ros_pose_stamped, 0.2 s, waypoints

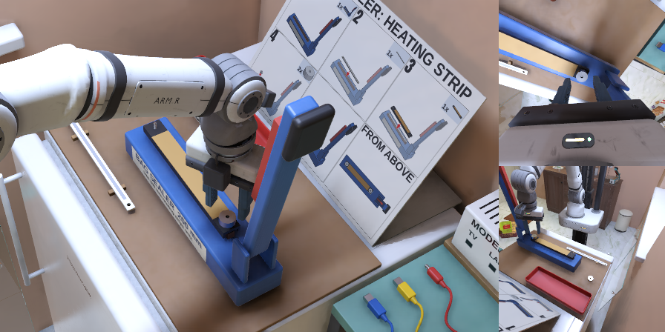R 581 -28 130, -1 -4 -100, 36 -93 3, 42. Base. Camera 73 -575 1077, 46 46 -76, 75 -66 6
pose: {position: {x: 0.5807, y: -0.0279, z: 0.1304}, orientation: {x: 0.983, y: 0.183, z: -0.008, w: 0.017}}
gripper: {position: 0.0424}
base: {forward: 0.0000, left: 0.0000, turn_left: 0.000}

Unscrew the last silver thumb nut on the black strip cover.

pose: {position: {x: 0.5812, y: -0.0288, z: 0.1122}, orientation: {x: 0.983, y: 0.183, z: -0.007, w: 0.018}}
base: {forward: -0.0002, left: 0.0000, turn_left: 0.000}
